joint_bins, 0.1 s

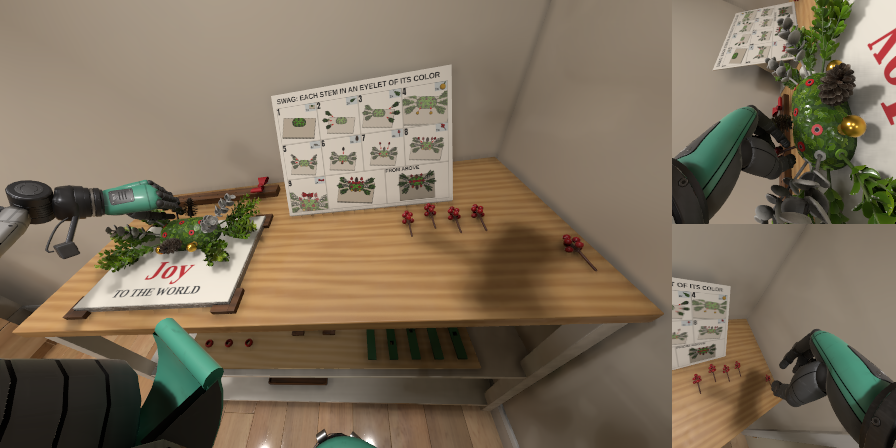R joints 152 -2 -86 62 86 -108 78, 519 70 1195, 9 -2 -100, 93 -35 10, 11, tips 15 29 124, 15 65 125, 6 44 74, -10 40 66, -21 39 59. L joints 126 128 -96 85 125 -65 -101, 325 697 871, 48 31 -82, -74 65 -19, 3, tips 15 -33 125, 16 -59 125, 7 -43 74, -10 -41 64, -22 -41 58. Torso joints 130. Base. Head 34 28. Camera 199 51 1170, 57 49 -66, 54 -83 -16

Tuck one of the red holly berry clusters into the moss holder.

128 127 128 126 128 128 127 28 128 128 128 128 128 128 128 128 128 128 128 128 128 128 128 127 129 129 129 128 128 129 10 128 128 128 127 127 128 128 128 128 128 129 128 128 128 128 128 128 128 128 128 128
